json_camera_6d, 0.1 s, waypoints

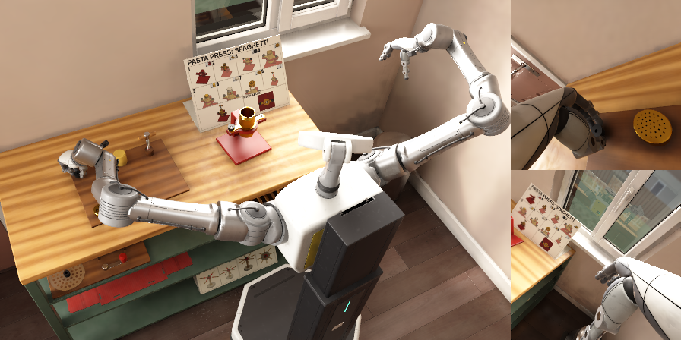R 509 -379 1883, -6 62 78, -51 -69 51, 104, tips 9 -10 133, 25 112 135, 7 113 135, -11 113 131. L -653 10 1888, -6 62 78, 86 43 -27, 19, tips 16 -32 134, 25 -66 135, 6 -68 135, -11 -44 66. Base. Camera 1554, 6 -62 -78
{"right": {"position": [0.509, -0.379, 1.883], "rotation": [-0.857, 0.368, -0.361, -0.512, -0.691, 0.510], "gripper": 0.104, "thumb": [0.009, -0.010, 0.133], "index": [0.025, 0.112, 0.135], "middle": [0.007, 0.113, 0.135], "ring": [-0.011, 0.113, 0.131]}, "left": {"position": [-0.653, 0.010, 1.888], "rotation": [0.501, -0.658, 0.562, 0.863, 0.427, -0.269], "gripper": 0.019, "thumb": [0.016, -0.032, 0.134], "index": [0.025, -0.066, 0.135], "middle": [0.006, -0.068, 0.135], "ring": [-0.011, -0.044, 0.066]}, "base": [0.000, 0.000, 0.000]}

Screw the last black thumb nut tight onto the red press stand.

{"right": {"position": [0.509, -0.379, 1.883], "rotation": [-0.857, 0.368, -0.361, -0.512, -0.692, 0.509], "gripper": 0.104, "thumb": [0.009, -0.010, 0.133], "index": [0.025, 0.112, 0.135], "middle": [0.007, 0.113, 0.135], "ring": [-0.011, 0.113, 0.131]}, "left": {"position": [-0.642, -0.002, 1.873], "rotation": [0.502, -0.656, 0.564, 0.863, 0.425, -0.273], "gripper": 0.005, "thumb": [0.016, -0.040, 0.132], "index": [0.025, -0.063, 0.134], "middle": [0.006, -0.063, 0.133], "ring": [-0.011, -0.044, 0.064]}, "base": [0.000, 0.000, 0.001]}
